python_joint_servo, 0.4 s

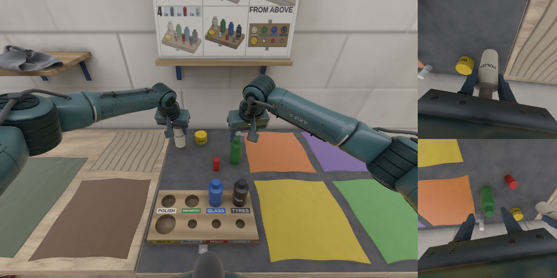R joints 75 26 -70 83 -119 87 -138, 590 -109 989, 34 6 -94, -18 98 0, 57. L joints 91 16 -108 56 87 -55 34, 683 118 947, 42 -7 -91, 17 98 0, 41. Torso joints 425. Base. Head 0 39. Camera 115 0 1364, 78 0 -63, 0 -100 0
right.servo_j([1.305, 0.451, -1.220, 1.452, -2.079, 1.512, -2.402])
right.gripper.move(0.057)
left.servo_j([1.596, 0.281, -1.884, 0.969, 1.523, -0.956, 0.590])
left.gripper.move(0.041)
torso.move(0.425)
base.move(0.000, 0.000, 0.000)
head.move(-0.001, 0.681)

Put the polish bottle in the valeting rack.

right.servo_j([1.304, 0.451, -1.221, 1.453, -2.080, 1.510, -2.402])
left.servo_j([1.694, 0.444, -1.918, 1.359, 1.416, -0.993, 0.836])
left.gripper.move(0.001)
